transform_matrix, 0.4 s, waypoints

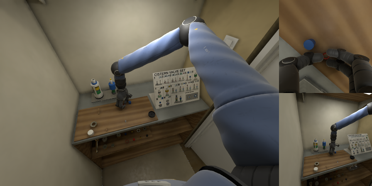R 732 0 833, 0 0 -100, -76 65 0, 6, tips 0 -17 159, 15 11 160, -15 13 160. Camera 138 -19 1541, 70 -14 -70, -19 -98 0
matrix: -0.653 -0.757 0.001 0.732 -0.757 0.653 0.005 0.000 -0.004 0.002 -1.000 0.833; gripper: 0.006; thumb: 0.000 -0.017 0.159; index: 0.015 0.011 0.160; middle: -0.015 0.013 0.160

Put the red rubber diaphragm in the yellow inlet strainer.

matrix: -0.653 -0.757 0.001 0.732 -0.757 0.653 0.004 0.000 -0.004 0.002 -1.000 0.831; gripper: 0.000; thumb: 0.000 -0.013 0.157; index: 0.015 0.010 0.159; middle: -0.015 0.010 0.159
